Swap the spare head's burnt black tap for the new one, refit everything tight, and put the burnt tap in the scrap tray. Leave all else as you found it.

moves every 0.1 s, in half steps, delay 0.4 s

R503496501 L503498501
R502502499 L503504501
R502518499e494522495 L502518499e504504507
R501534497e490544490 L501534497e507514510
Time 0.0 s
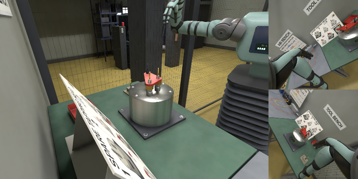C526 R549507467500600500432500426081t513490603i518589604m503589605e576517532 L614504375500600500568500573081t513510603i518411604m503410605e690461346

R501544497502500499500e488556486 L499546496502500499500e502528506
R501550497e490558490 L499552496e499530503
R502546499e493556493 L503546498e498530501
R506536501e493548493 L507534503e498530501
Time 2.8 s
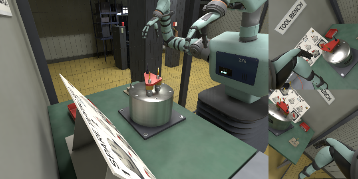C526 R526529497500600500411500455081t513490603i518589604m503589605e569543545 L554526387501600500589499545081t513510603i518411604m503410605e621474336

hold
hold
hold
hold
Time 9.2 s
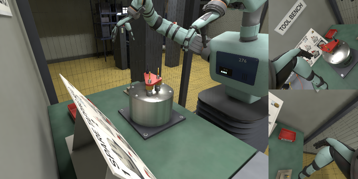C526 R486525444500600500400500505081t513489603i518589604m503590605e535509507 L555526387500600500589500545081t513510603i518411604m503410605e619475336

L417514510501532502500
L416518511501536502500
L417526510499534503500
L425538510501530504500
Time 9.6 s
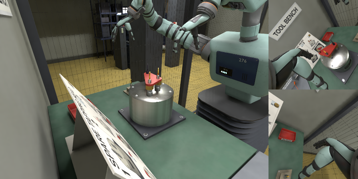C526 R486525443500600500400500505081t513489603i518589604m503590605e535509507 L545527389501600500594499533081t513510603i518411604m503410605e611480334

L447552507502522503500
L468560502501514502500
L487552502
L498538501
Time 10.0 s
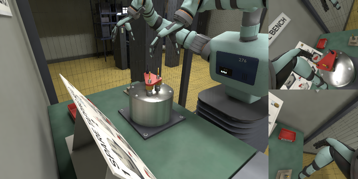C526 R486525444500600500400500505081t513489603i518589604m503590605e535509507 L526533391501600499600499508081t513510603i518411604m503410605e597492334

L504520499
hold
hold
hold
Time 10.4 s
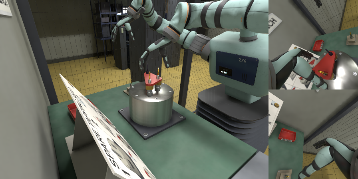C526 R486525443500600500400500505081t513489603i518589604m503590605e535509507 L519545392501600500600499499081t513510603i518411604m503410605e590502334

hold
hold
L504494499
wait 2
L503496498
hold
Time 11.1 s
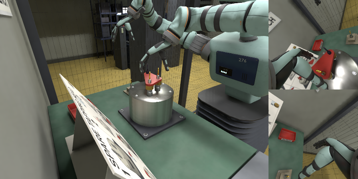C526 R486525444500600500400500505081t513489603i518589604m503590605e535509507 L519547392500600500600500499081t513510603i518411604m503410605e589504333

L504498499
L504508499
L503518501
L503526501
L502530499501502502500
L502526499
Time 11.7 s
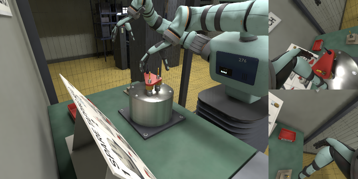C526 R486525444500600500400500505081t513489603i518589604m503590605e535509507 L519547392500600500600500499081t513510603i518411604m503410605e589503333

L503522501
L503512501
hold
hold
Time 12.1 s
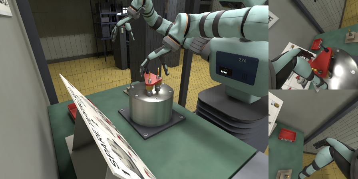C526 R486525444500600500400500505081t513489603i518589604m503590605e535509507 L519553392500600500600500499081t513510603i518411604m503410605e588506332

Lt500498501i500502501m500502500
Lt500493501i500507501m500508500
Lt500489501i500511501m500512500
Lt500488500i500512500m500512500
Lt500488500i500498500m500499500
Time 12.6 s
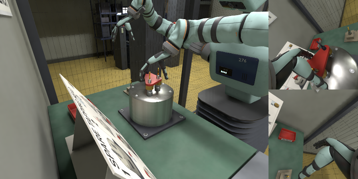C526 R486525444500600500400500505081t513489603i518589604m503590605e536509507 L519556392500600500600500498081t513510603i518411604m503411605e588508332

Lt500499500i500502500m500501500
Lt500489501i500511501m500505500
Lt501477500i499521501m500512500
Lt502469496i499525500m500514499
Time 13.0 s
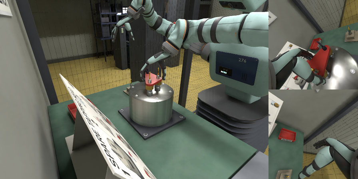C526 R485525444500600500400500505081t513489603i518589604m503590605e535509507 L518556392500600500600500499067t513499604i518419605m503419605e588508332

Lt502469496i499523500
Lt502468495i500524499m500513499
hold
hold
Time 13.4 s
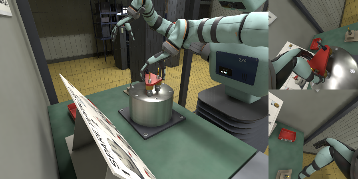C526 R486525444500600500400500505081t513489603i518589604m503590605e536509507 L519556392500600500600500499064t513496605i518420605m503419605e588508332

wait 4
L504494499503500501500
L504488499507500500500
L504480499507500500500
L504476499506500501500
L504474499
R504496499 L504474499
L504482499
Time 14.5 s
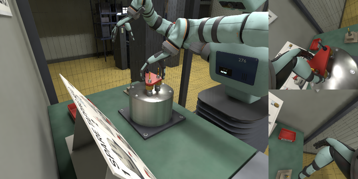C526 R486525443500600500400500505081t513489603i518589604m503590605e536509507 L519555392500600503600500499064t513496605i518420605m503419605e588508331

L504490499
hold
hold
L502482499
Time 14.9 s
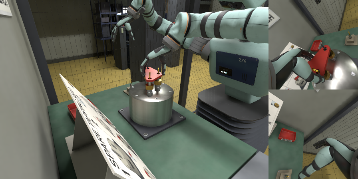C526 R486525444500600500400500505081t513489603i518589604m503590605e536509507 L519550392500600505600500499064t512496605i518420605m503420605e589507331

L504462499
L504446499
L505436497
L514436478500498500500
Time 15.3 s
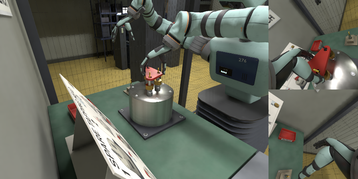C526 R486525443500600500400500505081t513489603i518589604m503590605e535509507 L519550392500600505600500499064t512496605i518420605m503420605e589507331

R505496497 L526442456
R513500487500506500500t500507502i500496501m500497500 L537466429500496500500
R523504473501512502500t500502501i500498501m500498500 L546490411498494501500
R536508456501518502500t500504501i500496501m500495500 L550500403498492501500
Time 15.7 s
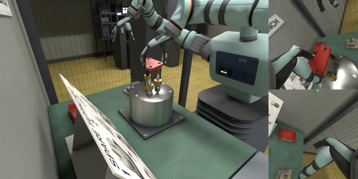C526 R486525444500600500400500505081t513489603i518589604m503590605e536509507 L519538391500600505600500499064t512496605i518421605m503420605e591502332

R544512444500526500500t500507501i500494501m500497500 L550502403499492498500
R551516436499530498500t500523503i500484503m500492501 L550502403499494498500
R553516432500532500500t500503500i500497500m500496500 L549506404499494498500
R555516431500532500500t500502499i500496499m500492500e509444421 L548518407497494499500
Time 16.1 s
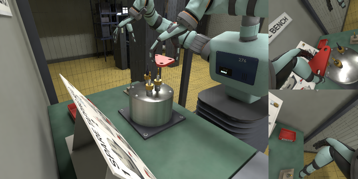C526 R489526440500600500401500512081t513493604i518587605m503588605e535508505 L527533375499600505600501503064t512496605i518421605m503420605e601500322

R555518431500532500500t500499497i500497498e525432415 L547534413496494498500t504467495i498523500
R554516434500534500500t500504499i500493499m500490500e533432410 L540554424499494498500
R551516436500532500500t500508500i500492500m500494500e535444406 L532572440499496498500
R543532449499524498500t500503500i500495500m500495500e525468420 L522588461499498498500
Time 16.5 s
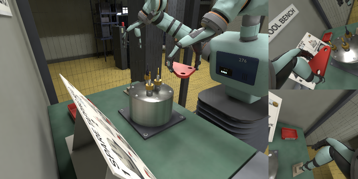C526 R499530425500600500406500534061t513505607i518577607m504581606e534500493 L537535354498600504600501508064t512496605i518421605m503420605e616503308

R530546465497518499500t500502500i500496500m500495500e516486438 L511596480
R513552484498510501500t500502500e500502461 L504598495t500467495
R503552498 L501600502
R502544503t500504499i500496499m500498499 L501602504
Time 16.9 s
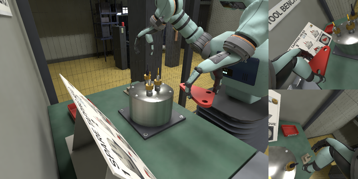C526 R511536410500600501417499556049t513508605i518569606m504572605e541485473 L545549338499600503599501511063t515497605i517421605m503421605e630511299

R502532503t501513498i500491499m500495499 L502602503e482542495
R502514503t500501500i500501500m500499500 L502596503e481544496
R504502502m500501500 L502588503
L501570502
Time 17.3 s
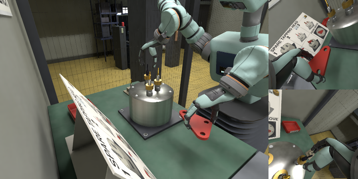C526 R513548407500600500421500561044t513510605i518566605m504567605e542484465 L546572336499600503599500511063t514497605i517421605m503421605e631520296

Rm500501500 L501548502t499467495i501523500m501511500
L502536503
L502524503
L501512502
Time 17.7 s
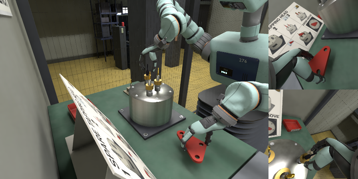C526 R514551407500600500421500561039t513514605i518565605m504566605e541486464 L546594337500600503599500511063t514497605i517421605m503421605e628530294

hold
hold
Lt503468495i499523499m500513499
hold
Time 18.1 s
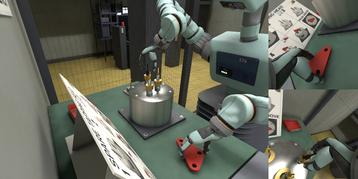C526 R514551407500600500421500561041t513513605i518566605m504567605e541486464 L546602337500600503599500511064t511496605i518421606m504420605e627536294

hold
R501498504 L501494504t504467495
R499498506
L501496504
hold
L501496502
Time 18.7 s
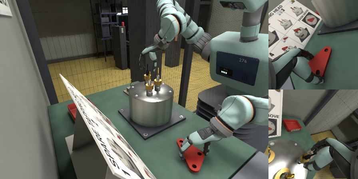C526 R514551407500600500421500561041t513513605i518566605m504567605e541486464 L546602336499600503599500511064t511497605i518421606m504420605e627537294

hold
R502502503500502500500 Lt504466495m500511500
R502510503500508500500
R501518502500514500500t500502499i500499500e503500476
R501526502500520500500t500509499i500495500m500498500e514492464
R504528502499520498500t500502500i500498500e517490462
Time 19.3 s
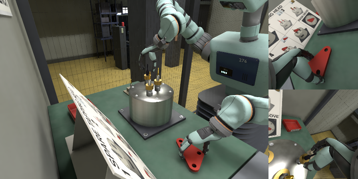C526 R513551407500600500421500561041t513513605i518566605m504567605e540486464 L546602337499600503599500511064t512497605i518421606m504421605e626537294

R504520502500514500500t500506500i500496500m500498500e513494469
R501510502500508500500t501512497i500491498m500495499e507498478
Rt500503500i500495500m500496500
Rt500497500i500501500m500496500
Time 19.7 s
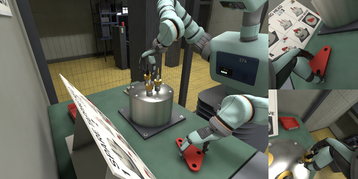C526 R513556407500600500428500569038t513515604i518565605m504566605e542485460 L546602337499600503599500511064t514497605i518421606m504421606e626537294

Rm500496501
Rm500496500
R502498503m500496500
Rt500503500i500498500m500499500
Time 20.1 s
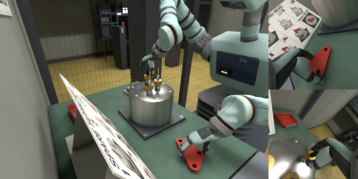C526 R513559407501600500433500574027t513521604i518560605m504562604e545484456 L546602337499600503599500511064t514497605i518421606m504421606e626536294

Rt501514498i500491499m500496499
Rt502523493i499485496m500493497
Rt501517495i500489497m500494497
Rt501517495i499488497m500492498
hold
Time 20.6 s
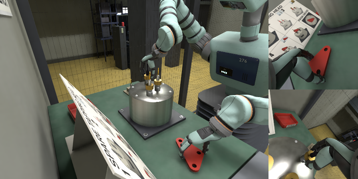C526 R513559407500600500433500574028t513519604i518561605m504558605e545484456 L546602337499600503599500511064t514497605i518421606m504421606e626536294

R501496502498490501500
R501496502498472501500
R502496503500456500500
R502498503500446500500t501519494
R501498502500440500500
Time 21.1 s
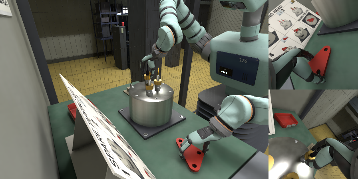C526 R513559407500600500433500574023t513522604i518559605m503556605e545484456 L546602337499600503599500511064t514497605i518421606m504421606e626536294

R501496502500434500500
R501498502499434498500t501521493i500486496m501492497
R501498502499438498500t501524492i500484495m501491496
R501498502499428498500t501525491
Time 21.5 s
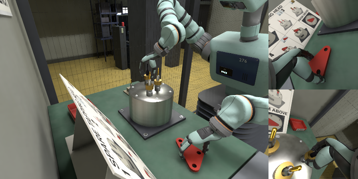C526 R513559407500600500413500550023t514522604i517559605m503556605e541485464 L546602337499600503599500511064t514497605i518421606m504421606e626536294

R503498501499406498500
R504498502497390499500
R502498503497384499500
R502498503500384500500
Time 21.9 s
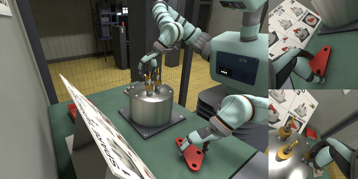C526 R513559407500600500400500495023t513522604i518558605m503556605e536492478 L546602337499600503599500511064t514497605i518421606m504421606e626536294

R503498501500384500500
R503498501499384498500t504524491
R501498502498384497500 Lt501466495i499522499
R502498499498384497500
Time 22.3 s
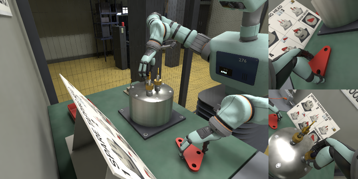C526 R513559408500600501437501423022t511522604i519558605m503557605e533506498 L546602337499600503599500511064t514497605i518421606m504421606e626536294

R504498499499382498500
R506496498501396497500t501512497i499491498m501495499e464544423
R508496497501422497500t499500500i500499500m501500500e464576423
R507498500501478497500t500499500i500501500m500501500e477586462
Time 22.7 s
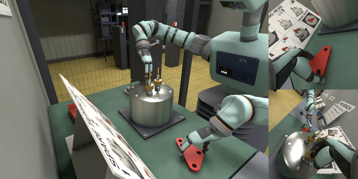C526 R513559408499600501520501402022t513523604i519559605m503557605e529516501 L546602337499600503599500511064t513497605i518421606m504421606e626536294

R504498502502554499500t500500499i500502500m500502500
R504498502502602499500t500499500i500502500m500503500
R504496502500616500500t500498500i500503500m500503500
R506498501500616500500t500494500i500505500m500505500
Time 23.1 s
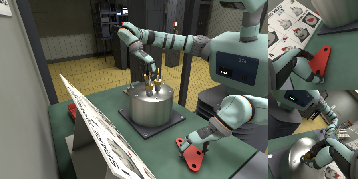C526 R513559407500600499576500435025t512520604i519559605m503557605e522528487 L546602337499600503599500511064t513497605i518421605m504421606e626536294

R504498499499618498500t500495500m500504500
R503498498499618498500t501497500i499502500m500502500
R503496498499616498500i499499500
R504496499500618500500
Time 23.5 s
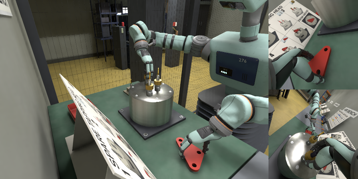C526 R513559408499600501512501401030t512519604i519562605m503561605e525530498 L546602337499600503599500511064t513497605i518421605m504421606e627536294

R504496499500618500500
R503496498501618502500
R502496499501618502500
R503496501502614503500
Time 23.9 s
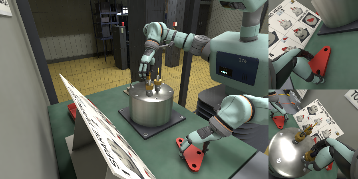C526 R513559408501600501430501428037t513515604i518564605m503564605e528521500 L546602337499600503599500511064t513497605i518421605m504421606e626537294

R503496501504606502500
R504496502506596501500t500503500i500497500m500496500e558408393
R504494502504580502500t500504500i500495500m500495500e580402400
R499488503501560504500t500504500m500495500e575428418
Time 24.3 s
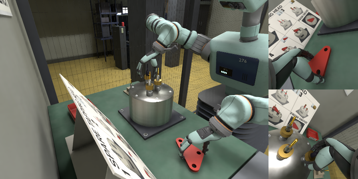C526 R513559407502600499400502509036t513515604i518564605m503564605e527507483 L546602337499600503599500511064t513497605i518421605m504421606e626537294

R499490503499532503500t500503500i500501500m500495500e541468453
Rt500503501i500501500m500495500e512492482
Rt500503501m501500500
Rt499504500
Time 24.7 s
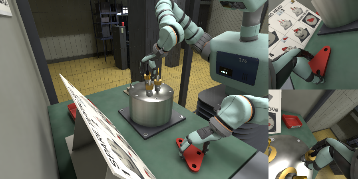C526 R514560407501600500427501568031t513517604i518561605m503560605e539488461 L546602337499600503599500511064t513497605i518421605m504421606e626536294

R501498502500488500500t500504499i500497500m500497499
R502498503500444500500t500509498i500493499m500494499
R501498504500404500500
R501498504500388500500t500508498m501494498
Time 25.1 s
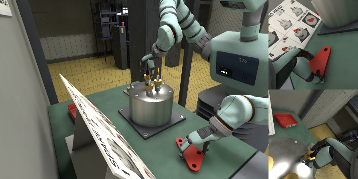C526 R513559407500600500433501575028t513520605i518562605m503558606e545483456 L546602337499600503599500511064t513497605i518421605m504421606e626536294

R502498503497384499500t500510498i499494499
R501498502497382499500t500512497m501494498
R501498502497382499500t500513496i499493498
R503498501499384498500t500514496i500492498m500493498
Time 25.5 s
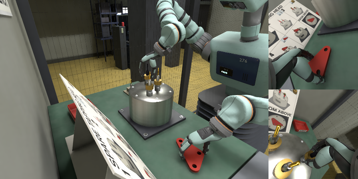C526 R513559407501600500405500532024t513522605i518560605m503557606e540486467 L546602337499600503599500511064t513497605i518421605m504421606e626536294

R503498501500384500500t500515495i500491497m500492497
R503498501497384499500i500491498
R501498502497384499500
R501496502499384498500
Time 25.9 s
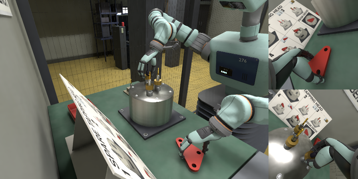C526 R513559407501600501416501446024t513522604i517560605m503557606e533501492 L546602337499600503599500511064t513497605i518421605m504421606e626536294

R502496499498384497500
R503498498498382497500
R504496499499388498500t500510498i499494499m501495499
R506496498501410497500t500503500i500498500m500498500e466560424
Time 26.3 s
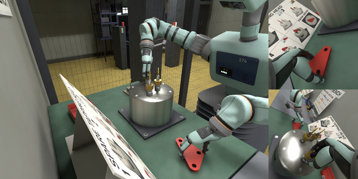C526 R513559408499600501489501401023t514523604i518560605m503557606e531512502 L546602337499600503599500511064t513497605i518421605m504421606e626536294

R506496498501450497500t500499500i500501500m500501500e470594441
R506498501502526499500i500502500m500502500e490572500
R504500502502590499500t500500499i500503500m500503500
R505496504502612499500t500499500i500503500m500503500
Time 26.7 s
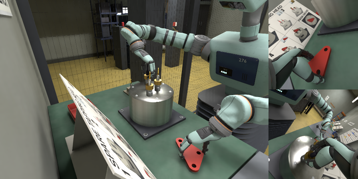C526 R513559408499600500561500421023t514522604i518559605m503557606e524521492 L546602337499600503599500511064t513497605i518421605m504421606e626536294

R504498502499616498500t500497500i500504500m500504500
R503498498499618498500t500497500i500501500m500503499
R503498498499618498500m500503499
R503498498500618500500t500498500
